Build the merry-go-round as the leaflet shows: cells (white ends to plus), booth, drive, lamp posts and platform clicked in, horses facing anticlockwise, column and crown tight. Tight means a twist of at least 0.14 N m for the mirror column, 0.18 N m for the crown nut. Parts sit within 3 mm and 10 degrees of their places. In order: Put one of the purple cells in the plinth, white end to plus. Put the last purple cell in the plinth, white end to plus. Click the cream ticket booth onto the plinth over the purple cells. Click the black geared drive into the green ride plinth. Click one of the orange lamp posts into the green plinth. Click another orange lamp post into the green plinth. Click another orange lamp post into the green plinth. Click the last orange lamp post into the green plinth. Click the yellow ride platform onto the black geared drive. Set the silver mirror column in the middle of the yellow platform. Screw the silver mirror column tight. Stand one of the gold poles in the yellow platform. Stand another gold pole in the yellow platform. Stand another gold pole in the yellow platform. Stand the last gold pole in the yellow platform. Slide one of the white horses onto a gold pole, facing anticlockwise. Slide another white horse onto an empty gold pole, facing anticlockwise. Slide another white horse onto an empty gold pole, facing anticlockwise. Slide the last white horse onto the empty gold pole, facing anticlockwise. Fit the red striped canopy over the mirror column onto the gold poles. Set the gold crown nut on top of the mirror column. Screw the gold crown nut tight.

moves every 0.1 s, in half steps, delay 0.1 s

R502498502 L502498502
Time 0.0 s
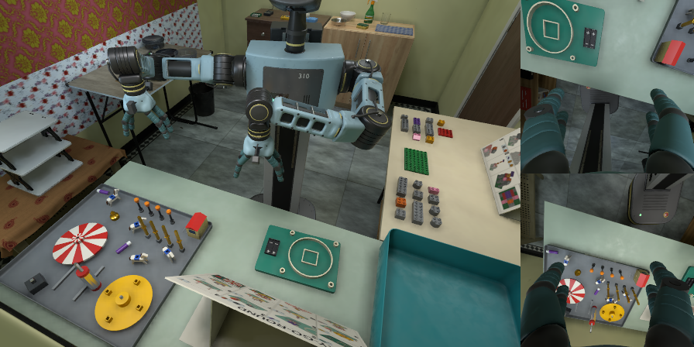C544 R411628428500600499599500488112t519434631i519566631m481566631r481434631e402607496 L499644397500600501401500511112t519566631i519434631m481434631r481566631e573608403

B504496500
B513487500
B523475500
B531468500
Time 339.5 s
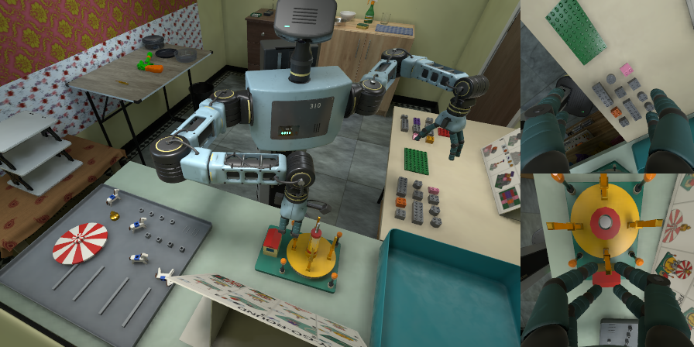C544 R522665363498600499468498405022t519480631i519518631m481517631r481483631e447611374 L659654442499600499554500416112t519566631i519434631m481434631r481566631e628607513

hold
R498500500
hold
hold
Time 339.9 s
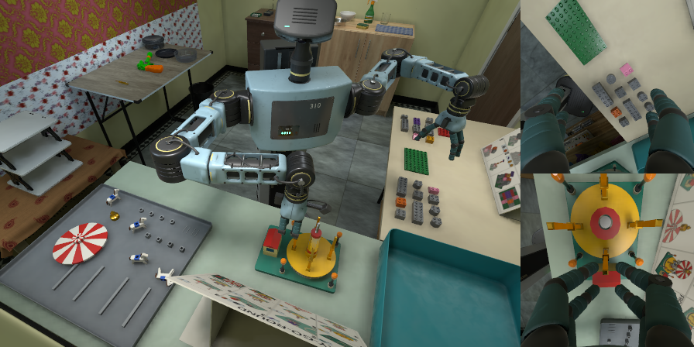C544 R522665362498600499468498405022t519481631i519519631m481519631r481481631e447611374 L659654442499600499554500416112t519566631i519434631m481434631r481566631e628607513

hold
R498496502
R496480502
R494464502
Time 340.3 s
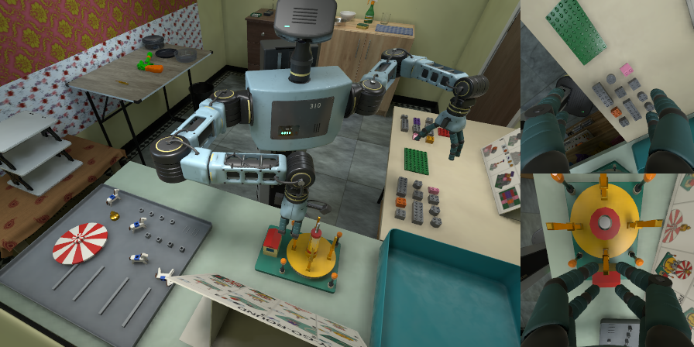C544 R522665362498600499468498405022t519481631i519519631m481519631r481481631e447611373 L659654442499600499554500416112t519566631i519434631m481434631r481566631e628607513

R486458503
R476464502500498500500
R448474500
R417482496500494502500
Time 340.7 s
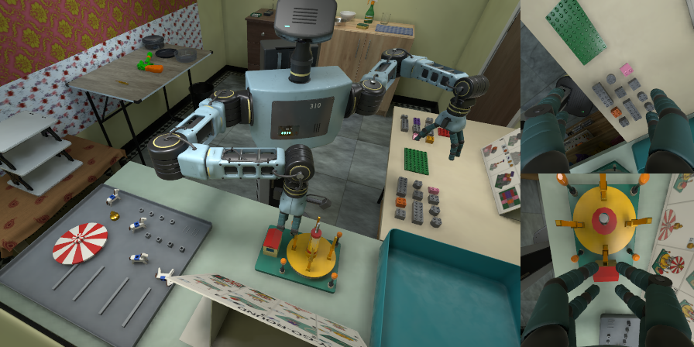C544 R521660363498600498469498405022t519481631i519519631m481519631r481481631e446609374 L659654442499600499554500416112t519566631i519434631m481434631r481566631e628607513

R385490494502494500500
R367496495502490500500
R358500498502490500500
R358500498500488502500
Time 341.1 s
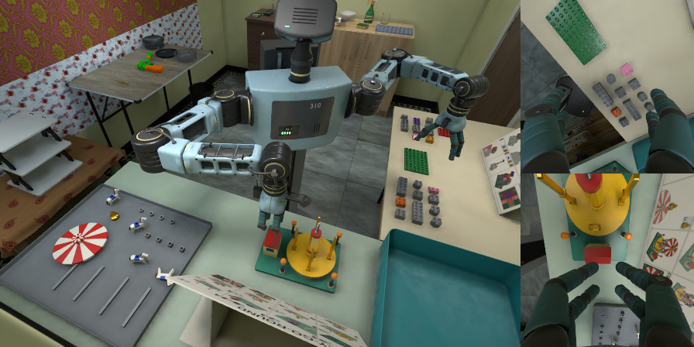C544 R506658361499600499472499404022t519481631i519519631m481519631r481481631e432610382 L659654442499600499554500416112t519566631i519434631m481434631r481566631e628607513

R359506496502488502500
R359512496502486502500
R361516496502486502500
R361516496500486502500
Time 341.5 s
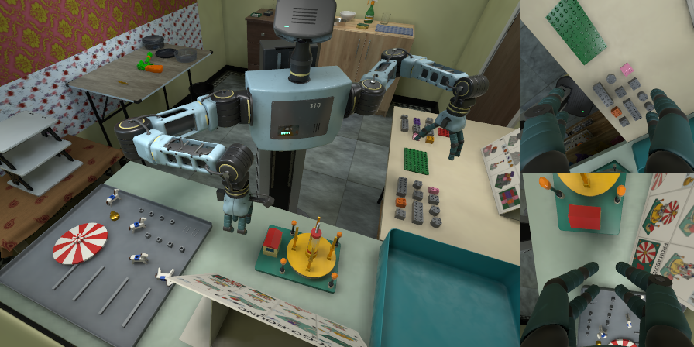C544 R481659360499600499479499402022t519481631i519519631m481519631r481481631e414613401 L659654442499600499554500416112t519566631i519434631m481434631r481566631e628607513

R363516494500486502500
R363516492500486502500
R363520490502486502500
R363522492502488502500
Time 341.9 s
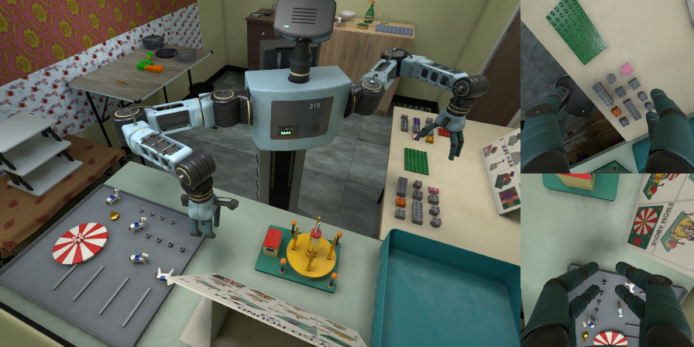C544 R462661358499600499486499401022t519481631i519519631m481519631r481481631e408614413 L659654443499600499554500416112t519566631i519434631m481434631r481566631e628607513

R363526492500488502500
R361530492500488502500
R361538492500490500500
R365550490500490500500e494508534 Le500500502
